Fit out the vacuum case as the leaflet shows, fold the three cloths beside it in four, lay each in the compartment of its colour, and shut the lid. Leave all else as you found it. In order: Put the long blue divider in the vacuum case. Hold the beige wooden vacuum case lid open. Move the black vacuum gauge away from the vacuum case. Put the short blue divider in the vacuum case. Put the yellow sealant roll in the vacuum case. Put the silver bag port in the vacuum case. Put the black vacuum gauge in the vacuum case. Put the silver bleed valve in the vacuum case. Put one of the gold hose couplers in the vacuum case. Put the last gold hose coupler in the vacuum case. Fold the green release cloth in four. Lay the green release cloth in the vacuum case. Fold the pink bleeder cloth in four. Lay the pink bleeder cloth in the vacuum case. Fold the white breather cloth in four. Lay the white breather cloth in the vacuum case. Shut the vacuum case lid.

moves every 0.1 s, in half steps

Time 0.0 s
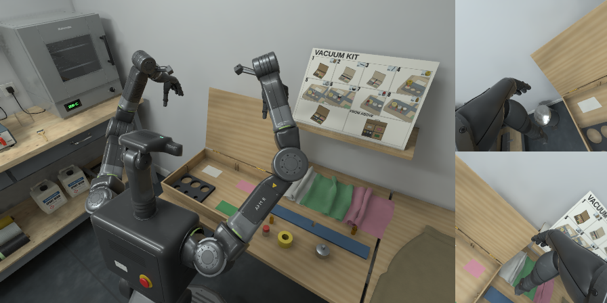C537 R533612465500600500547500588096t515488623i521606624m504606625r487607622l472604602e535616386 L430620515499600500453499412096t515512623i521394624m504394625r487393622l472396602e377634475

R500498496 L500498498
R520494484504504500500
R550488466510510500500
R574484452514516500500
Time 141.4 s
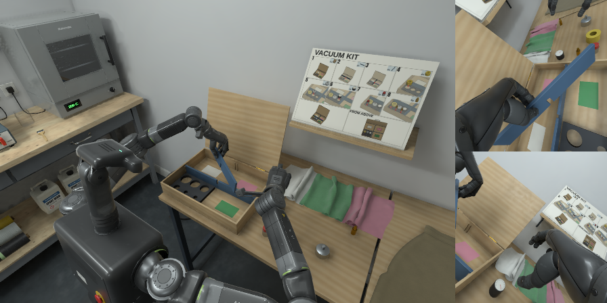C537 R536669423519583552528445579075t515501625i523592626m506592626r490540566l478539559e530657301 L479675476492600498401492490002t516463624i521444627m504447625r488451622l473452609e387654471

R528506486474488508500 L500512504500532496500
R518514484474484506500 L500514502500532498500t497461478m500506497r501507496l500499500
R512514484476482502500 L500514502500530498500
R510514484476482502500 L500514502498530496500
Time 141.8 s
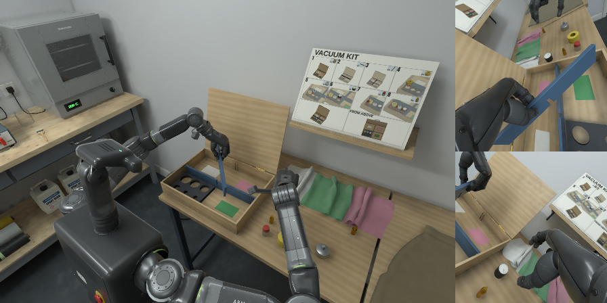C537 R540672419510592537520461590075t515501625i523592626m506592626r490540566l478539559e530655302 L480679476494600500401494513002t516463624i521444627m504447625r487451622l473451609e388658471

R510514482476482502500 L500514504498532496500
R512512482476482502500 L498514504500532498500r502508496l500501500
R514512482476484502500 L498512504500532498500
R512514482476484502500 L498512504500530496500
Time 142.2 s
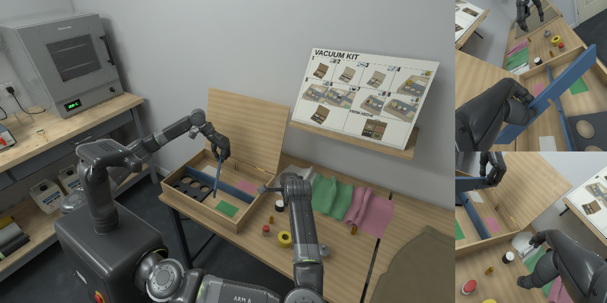C537 R543676415504597522509478597075t515501625i523592626m506592626r490540566l478539559e531654305 L480682478496600501407496536002t516463624i521444627m504447625r486451622l473452609e391660470

R512514484476482502500 L500514502498530496500
R512516484474482502500 L498514502500532498500
R514514484476484502500 L500514502500532498500
R512514482478484502500 L500512502500532496500
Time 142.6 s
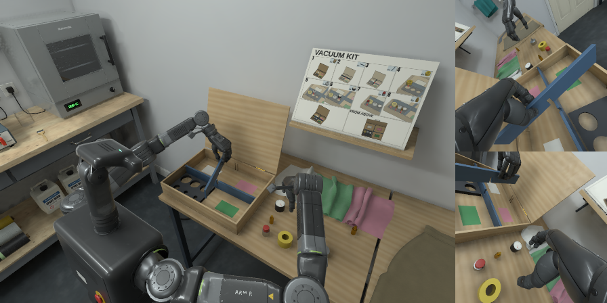C537 R546680411501600505497495600075t515501625i523592626m506592626r490540566l478539559e532652311 L481686478498600501417498556002t516463624i521444627m504447625r486451622l473452609e395662468

R506506488486490502500 L498512504500530496500
L498512504500528498500
L498508502498518498500
Lt497462479i497530484r503509495l500499500
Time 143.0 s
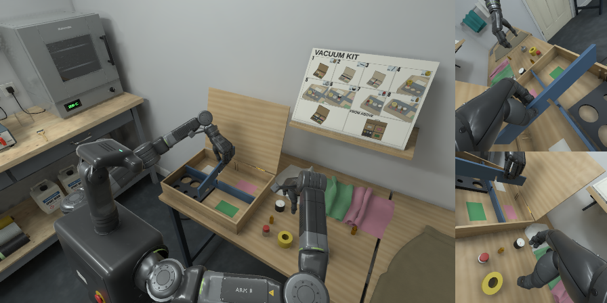C537 R547681410500600501494499600075t515501625i523592626m506592626r490540566l478539559e533652313 L481688479500600500427500569002t515463624i521444627m504447625r486451622l473452609e400662465

hold
L496496498
Li496529485r502508496l500501500
L496500500500500502500
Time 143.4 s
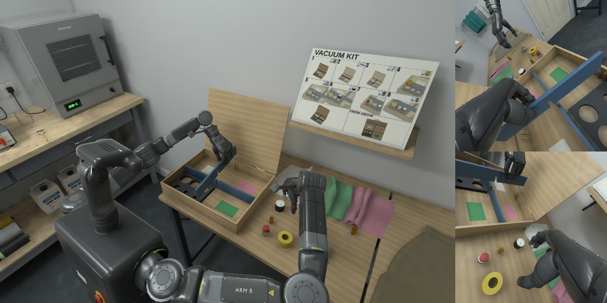C537 R547681410500600501494499600075t515501625i523592626m506592626r490540566l478539559e533652313 L481688479500600500427500569003t513464624i522445626m504447625r488450622l472451609e400662465

L496504500496502502500
L496506500494504502500t501460478i496528485r501508496
L496506500492504502500
L496506500492504502500
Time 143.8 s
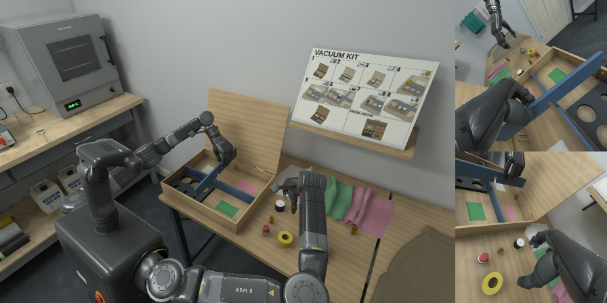C537 R547681410500600501494499600075t515501625i523592626m506592626r490540566l478539559e533652313 L481690479499600496429502570003t513464624i522445626m504447625r488450622l472451609e402662464

L494508498492504502500
L494508500492502500500
L494508500492502500500
L496508500492504502500
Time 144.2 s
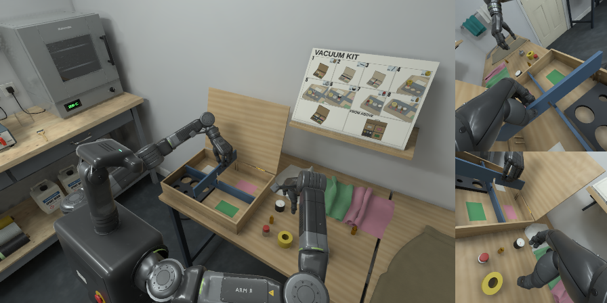C537 R547681410500600501494499600075t515501625i523592626m506592626r490540566l478539559e533652313 L480692479498599490431505572003t513464624i522445626m504447625r488450622l472451609e405662463

L498508498492504502500t502460479m500505498
L498504498494502502500
hold
hold
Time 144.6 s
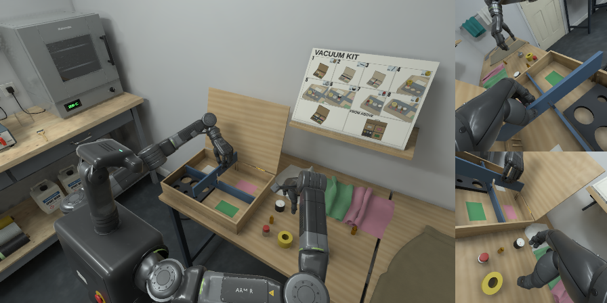C537 R547681410500600501494499600075t515501625i523592626m506592626r490540566l478539559e533652313 L481693479496599487432507573003t513464624i522445626m504447625r488450622l472451609e408661460

hold
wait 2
L494498498
Lt503460479l501501499
hold
